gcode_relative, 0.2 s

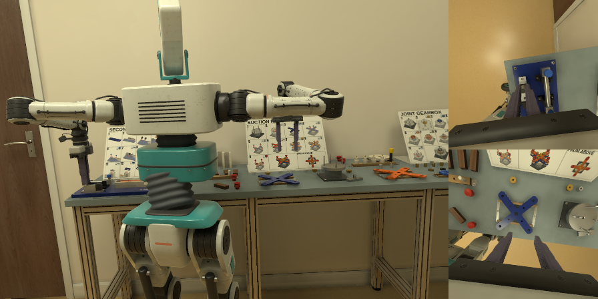R 369 -383 169, 0 0 -100, 23 -97 0, 60. L 146 496 69, 0 0 -100, 97 22 0, 12. Base. Camera -1052 -458 434, 95 24 -18, 24 -97 -5

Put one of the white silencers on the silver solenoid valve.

T2 G91 G1 X0.0 Y0.0 Z0.0 A0.0 B0.2 C0.0 S29.6
